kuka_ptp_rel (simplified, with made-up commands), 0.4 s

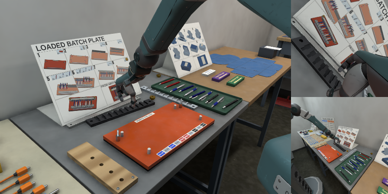R joints 82 56 85 1 -16, 157 -663 62, -15 -6 -99, 35 -94 0, 33, tips 15 13 124, 16 80 125, 6 43 74. Torso joints 727. Base. Camera 436 96 460, -39 -82 -42, -91 41 5

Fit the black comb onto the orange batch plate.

PTP_REL {A1 0.02, A2 1.00, A3 -1.19, A4 0.21, A5 1.02}
